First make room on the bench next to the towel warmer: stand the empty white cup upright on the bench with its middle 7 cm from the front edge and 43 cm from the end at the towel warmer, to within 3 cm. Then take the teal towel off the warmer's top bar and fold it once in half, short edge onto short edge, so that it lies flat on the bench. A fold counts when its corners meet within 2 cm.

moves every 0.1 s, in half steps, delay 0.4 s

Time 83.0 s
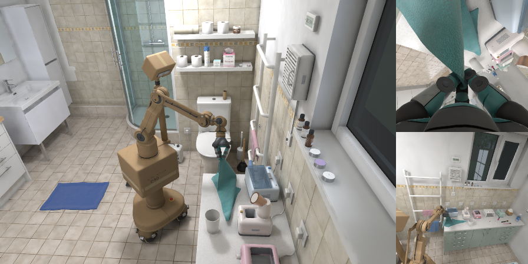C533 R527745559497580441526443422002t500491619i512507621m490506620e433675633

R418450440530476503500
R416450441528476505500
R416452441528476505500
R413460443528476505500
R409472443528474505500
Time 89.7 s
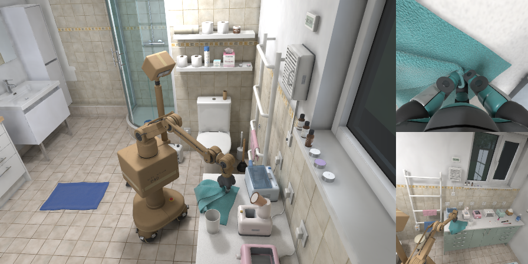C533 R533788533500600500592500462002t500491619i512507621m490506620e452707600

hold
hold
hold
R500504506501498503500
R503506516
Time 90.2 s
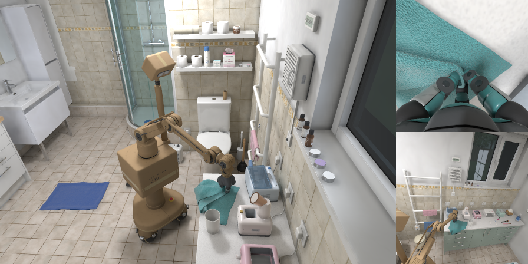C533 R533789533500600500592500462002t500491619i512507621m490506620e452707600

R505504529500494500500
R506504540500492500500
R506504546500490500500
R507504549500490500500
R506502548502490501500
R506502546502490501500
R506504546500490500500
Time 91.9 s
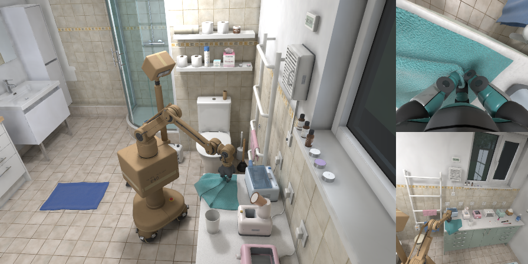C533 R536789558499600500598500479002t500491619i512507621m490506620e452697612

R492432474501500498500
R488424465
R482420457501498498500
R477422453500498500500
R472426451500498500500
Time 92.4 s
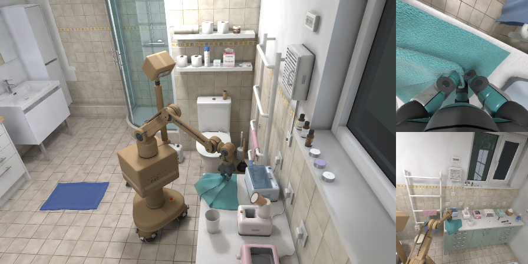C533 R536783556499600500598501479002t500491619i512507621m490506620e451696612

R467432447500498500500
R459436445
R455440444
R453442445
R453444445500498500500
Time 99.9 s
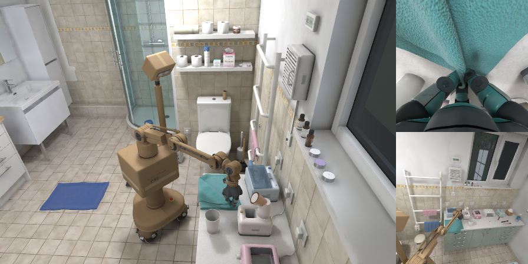C533 R539786503498597475599498486002t500491619i512507621m490506620e460742589

hold
hold
Re502506501
Re502506501
R502498501497498501500
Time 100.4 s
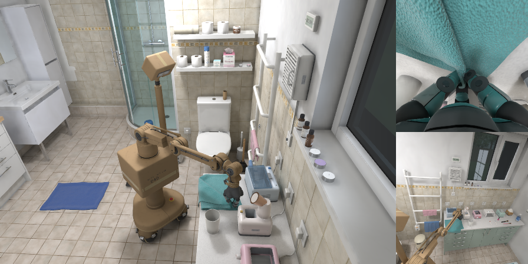C533 R540787502498597475599498486002t500491619i512507621m490506620e460744589

R508494501492496499500
R516492501484494497500
R518492502481494494500
R518498502482494496500
R516506501487494496500
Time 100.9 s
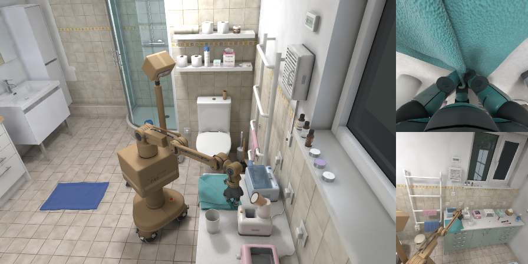C533 R540787502498596474599498486002t500491619i512507621m490506620e460744589

R514510502490496497500
R508506501494498498500
hold
hold
hold
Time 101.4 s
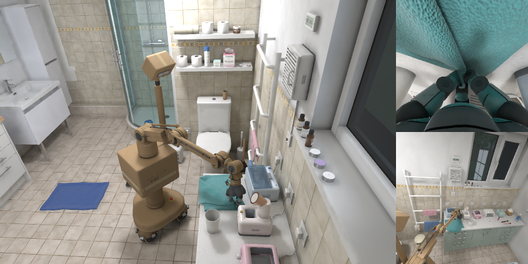C533 R545787502503592461599493492002t500491619i512507621m490506620e460728593

R498506499
R496512499501502498500
R486510498503502497500
R478504497505504497500
R470504497504506499500
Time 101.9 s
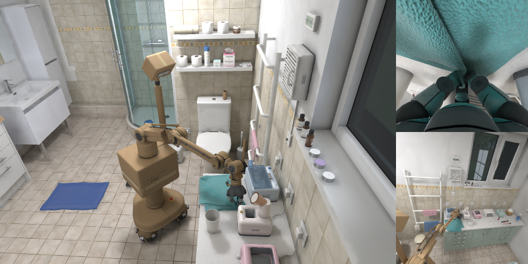C533 R546787503504591459599493493002t500491619i512507621m490506620e460728594

R472502497504506499500
R468492500506504500500
R466480500508502501500
R460462502510502501500
R457448503512500502500
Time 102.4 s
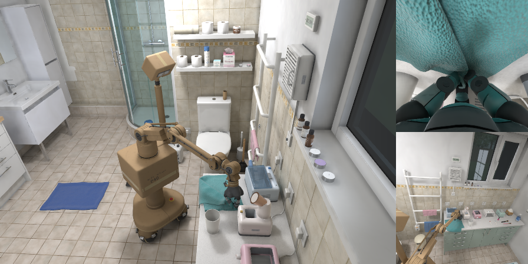C533 R541788502504592461599491489002t500491619i512507621m490506620e458724594

R455440504514500502500
R453434504514500502500
R451430503514498502500
R451428503514498502500
R453426502512498502500
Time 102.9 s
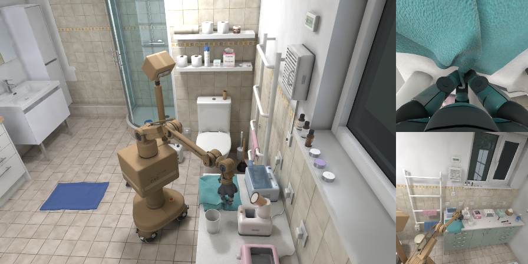C533 R532780503503595469599493487002t500491619i512507621m490506620e452715594

R458424501510498501500
R462424500510498501500
R465424497508498501500
R472432497506498502500
R477444499504498501500
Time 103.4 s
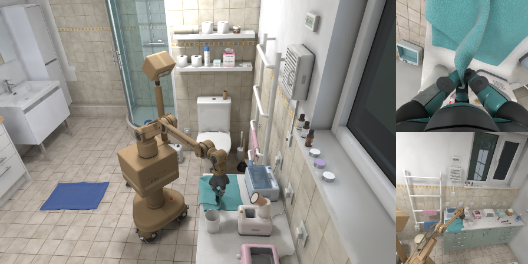C533 R520762504502598481599495487002t500491619i512507621m490506620e445705594

R487468500
R496488501
hold
hold
hold
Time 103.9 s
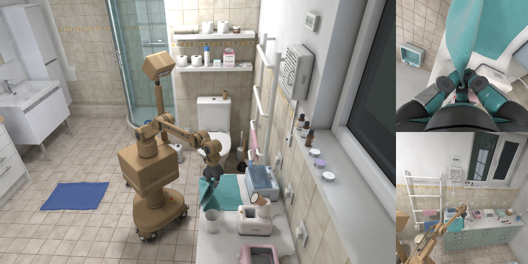C533 R512745503502599486599497489002t500491619i512507621m490506620e441702593

hold
hold
hold
hold
hold
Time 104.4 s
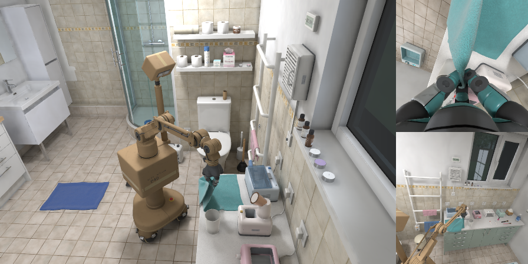C533 R512745503502599486599497489002t500491619i512507621m490506620e441702593

R500498500
hold
hold
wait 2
R504500499
R527508496496498501500
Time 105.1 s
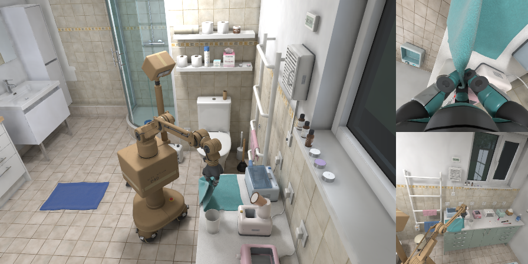C533 R512745503502599486599497489002t500491619i512507621m490506620e441702593

R551520491492498499500
R566530492488498498500
R568534492488498498500
R566536498485498500500
R563544501485500500500
R558550502486500498500
R552554502488500498500
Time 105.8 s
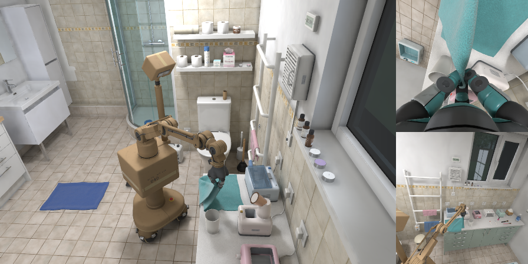C533 R521748502502598482599496490002t500491619i512507621m490506620e447710591

R548558501488500498500
R541562503488500498500
R535566503488498498500
R528566503490498499500
R521556500492500498500
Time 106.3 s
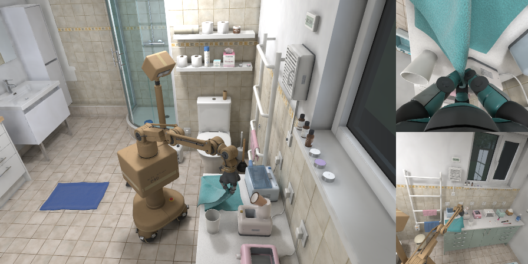C533 R537762501503595469599494491002t500491619i512507621m490506620e458729591

R512544502496500499500
R506538502498498499500
R506536502498498499500
R504536499498498499500
R502532501498498499500
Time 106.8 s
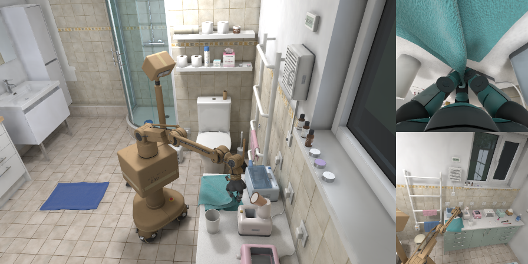C533 R545777501504592461599493492002t500491619i512507621m490506620e460729593

R500520500
hold
hold
R500498500
hold
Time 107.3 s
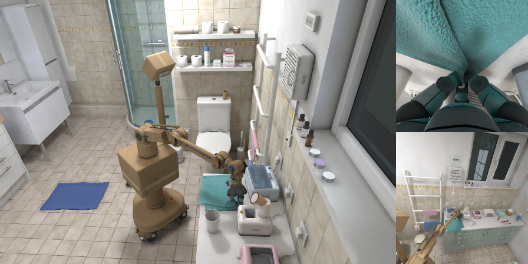C533 R546787502505591460599492494002t500491619i512507621m490506620e460730593

hold
Rt500521483
Rt500513490i480489482m517490484
Rt500500497i496498495m503498495
Rt500487500i508505499m490506500
Rt500486501i511506500m489506499
Rt500485501i510506498m489507499
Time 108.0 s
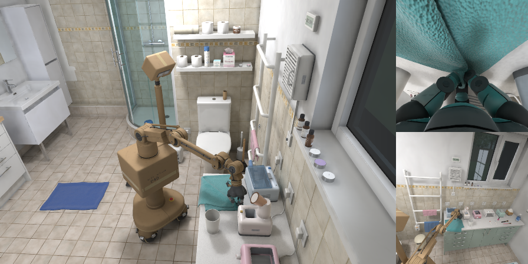C533 R546787502505591460599492494002t500491619i512507621m490506620e460730593

Rt500493501i505503500m493504501
Rt500498501m497501501
Rt500501500
Rt500503499i496498498m504498498
Rt500506497i491495495m509495495
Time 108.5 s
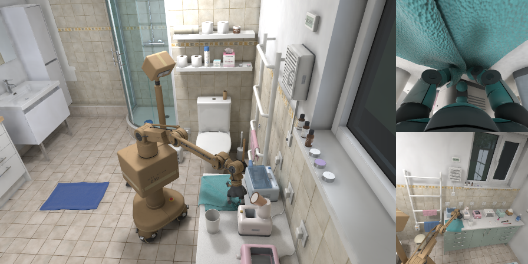C533 R546787502505591460599492494027t500476619i520512619m480512619e460730593

Rt500506497i491495495m509495495
Rt500498501i502501501m498501501
Rm495503503
R500496500
R500478500501500498500
R500458500i502501501
